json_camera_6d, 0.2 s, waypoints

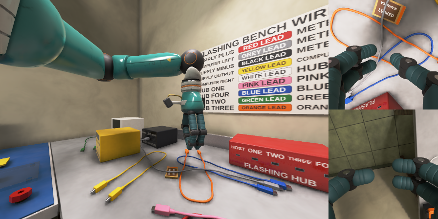R 539 4 -316, 0 100 0, -63 0 78, 20, tips 0 -19 129, 12 18 130, -12 18 130. L 78 97 324, 0 100 0, -18 0 98, 17, tips 0 18 145, 12 -16 146, -12 -16 146. Base. Head 46 0. Camera 187, 0 -100 0
{"right": {"position": [0.539, 0.004, -0.316], "rotation": [-0.780, 0.000, -0.626, -0.626, 0.001, 0.780], "gripper": 0.020, "thumb": [0.000, -0.019, 0.129], "index": [0.012, 0.018, 0.130], "middle": [-0.012, 0.018, 0.130]}, "left": {"position": [0.078, 0.097, 0.324], "rotation": [-0.983, -0.004, -0.183, -0.183, -0.002, 0.983], "gripper": 0.017, "thumb": [0.000, 0.018, 0.145], "index": [0.012, -0.016, 0.146], "middle": [-0.012, -0.016, 0.146]}, "base": [0.000, 0.000, 0.000], "head": [0.800, 0.000]}

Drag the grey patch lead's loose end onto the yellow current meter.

{"right": {"position": [0.539, 0.004, -0.316], "rotation": [-0.780, 0.000, -0.626, -0.626, 0.001, 0.780], "gripper": 0.020, "thumb": [0.000, -0.019, 0.129], "index": [0.012, 0.018, 0.130], "middle": [-0.012, 0.018, 0.130]}, "left": {"position": [0.078, 0.132, 0.322], "rotation": [-0.983, 0.001, -0.181, -0.181, -0.002, 0.983], "gripper": 0.017, "thumb": [0.000, 0.018, 0.145], "index": [0.012, -0.016, 0.146], "middle": [-0.012, -0.016, 0.146]}, "base": [0.000, 0.000, 0.000], "head": [0.800, 0.000]}
